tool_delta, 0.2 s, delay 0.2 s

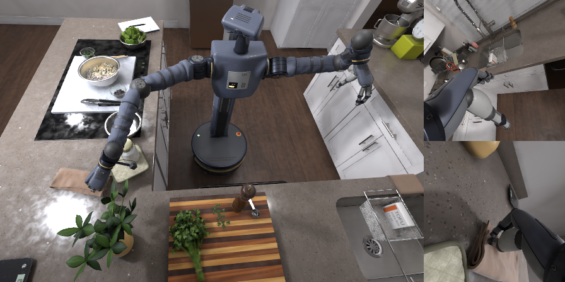R -448 935 310, -45 89 0, -20 -11 -97, 0, tips 15 38 125, 16 53 126, 6 44 67, -10 40 60, -21 40 55. L 664 620 666, 0 100 0, -50 0 87, 96, tips 15 12 123, 21 -106 124, 4 -106 125, -13 -107 122, -28 -104 102. Camera 965, 6 85 53, 100 -7 0

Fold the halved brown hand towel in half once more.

R491507484t503527489i505474488m500501496r500501497l500501497 L500500500
